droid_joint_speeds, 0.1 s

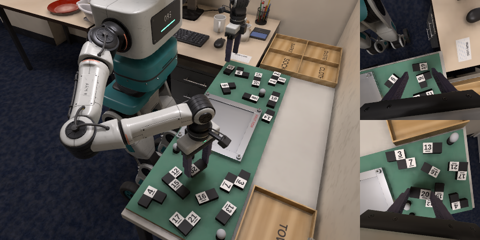R joints 60 63 -62 112 -102 95 68, 414 -312 73, 0 0 -100, -39 -92 0, 66. L joints 98 83 -101 134 -92 87 -134, 310 324 108, 0 0 -100, 10 100 0, 79. Torso joints 355. Base. Camera 586 -760 788, -32 62 -72, 89 45 -1

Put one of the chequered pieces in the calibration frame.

[0.12, -0.25, 0.01, 0.27, 0.04, 0.23, 0.30, 0.52, 0.00, 0.00, 0.00, 0.00, 0.00, 0.00, 0.00, 0.38, 0.000, 0.000, 0.000, 0.00]
